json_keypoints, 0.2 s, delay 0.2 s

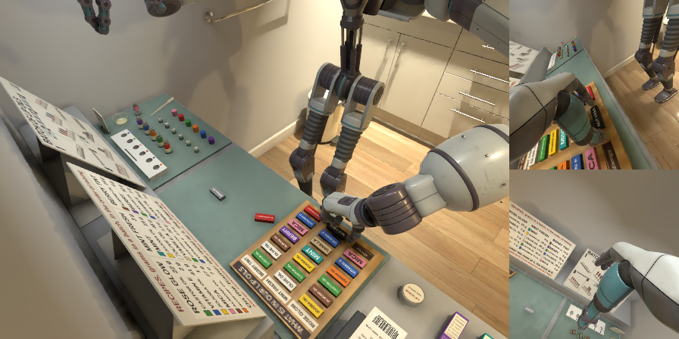R 696 -121 547, 0 0 -100, 100 0 0, 119, tips 21 -13 152, 30 130 154, 6 130 155. L 521 374 46, -1 -1 -100, 4 100 -1, 43, tips 22 -14 153, 22 -101 155, 9 -55 85. Camera 1001 579 782, -47 -52 -71, -71 70 -4
{"right": {"points": [696.6, -121.0, 666.7, 626.9, -120.8, 546.8, 765.9, -120.9, 546.6], "thumb": [21.3, -13.5, 151.9], "index": [30.0, 129.6, 153.6], "middle": [5.7, 130.3, 154.5]}, "left": {"points": [521.4, 374.7, 166.3, 522.1, 405.5, 46.1, 519.4, 342.6, 46.5], "thumb": [22.1, -14.5, 153.0], "index": [21.6, -100.8, 154.6], "middle": [8.9, -54.8, 85.2]}}

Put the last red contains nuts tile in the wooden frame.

{"left": {"points": [526.2, 365.3, 193.3, 525.9, 396.9, 73.1, 525.4, 332.1, 73.5], "thumb": [21.1, -13.3, 153.0], "index": [21.6, -102.1, 154.6], "middle": [8.9, -54.2, 91.7]}}
